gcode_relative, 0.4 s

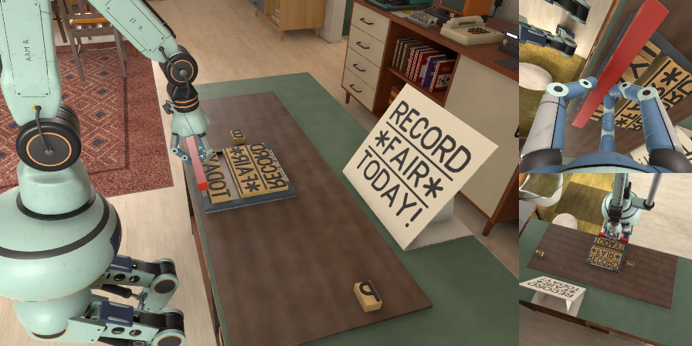R 269 31 874, 8 2 -100, 100 0 8, 15, tips 0 -21 146, 6 11 141, -6 11 141. Base. Camera 192 -799 1435, 23 77 -60, 96 -28 0

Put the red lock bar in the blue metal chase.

G91 G1 X-0.6 Y-16.5 Z-7.1 A0.0 B0.0 C0.0 S0.0
